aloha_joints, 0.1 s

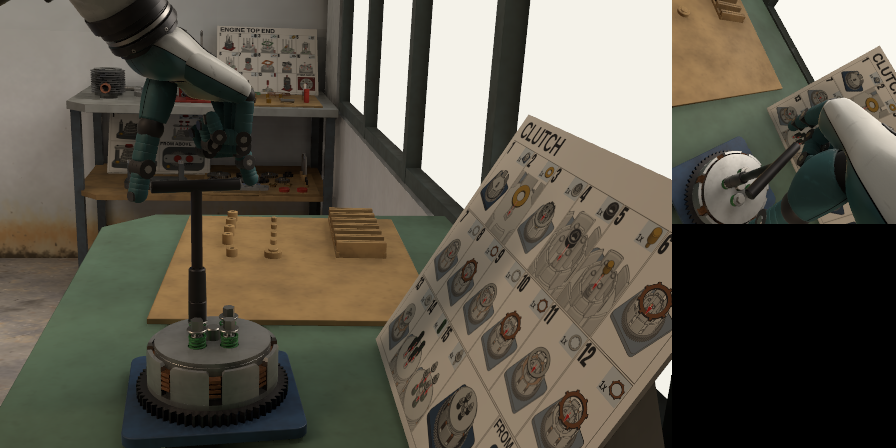R joints 27 23 96 42 -89 -28, 541 -309 1014, 2 -3 -100, 82 57 0, 70, tips 17 -11 123, 15 104 124, 7 44 74, -10 41 66, -21 40 59. Torso joints 456. Base. Camera 572 -1003 1175, 13 95 -28, 99 -12 4
[0.467, 0.409, 1.668, 0.733, -1.547, -0.490, 0.73, 0.017, -0.011, 0.123, 0.015, 0.104, 0.124, 0.007, 0.044, 0.074, -0.010, 0.041, 0.066, -0.021, 0.040, 0.059, 0.456, 0.000, 0.000, 0.000]

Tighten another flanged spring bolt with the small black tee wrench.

[0.429, 0.356, 1.725, 0.539, -1.516, -0.226, 0.70, 0.015, -0.009, 0.123, 0.015, 0.102, 0.125, 0.007, 0.044, 0.074, -0.010, 0.041, 0.066, -0.022, 0.040, 0.059, 0.456, 0.000, 0.000, 0.000]
